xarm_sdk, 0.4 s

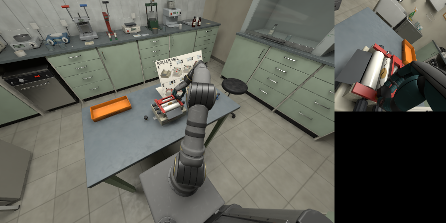R 448 -216 142, 1 -1 -100, 34 94 -1, 20, tips 13 22 104, 18 55 106, 3 55 105. Base. Head -29 50. Camera 6 120 642, 56 -32 -76, -49 -87 0
arm.set_servo_cartesian([447.6, -215.5, 141.8, -179.5, 0.5, 160.1])
arm.set_gripper_position(211)
arm.move_thumb(13.0, 22.3, 104.1)
arm.move_index(17.9, 55.3, 105.6)
arm.move_middle(3.0, 54.6, 105.0)
base.move(0.0, 0.0, 0.0)
head.move(-29.3, 49.8)

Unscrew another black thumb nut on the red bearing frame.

arm.set_servo_cartesian([448.1, -215.7, 140.9, -179.9, 0.1, 179.3])
arm.set_gripper_position(237)
arm.move_thumb(12.5, 20.4, 104.2)
arm.move_index(17.5, 55.9, 105.7)
arm.move_middle(3.0, 55.5, 105.0)
base.move(0.1, 0.0, 0.0)
head.move(-29.2, 49.7)
